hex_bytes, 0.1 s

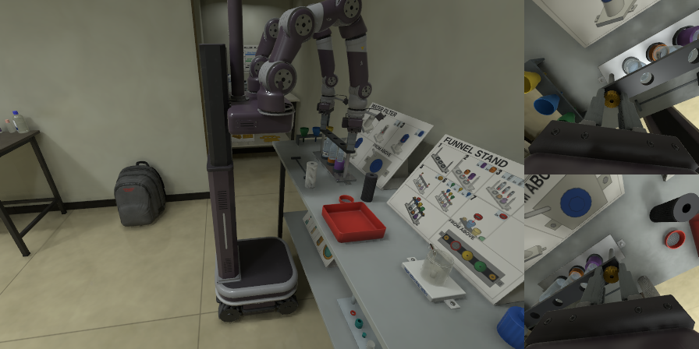R 364 375 980, 0 100 0, -24 0 -97, 27. L 319 375 1257, 0 100 0, -50 0 -86, 27. Base. Camera 533, 0 46 89, 100 0 0

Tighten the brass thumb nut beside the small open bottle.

7FF7FC800804801A8DCAC8008028047F9800A93CA3800800800
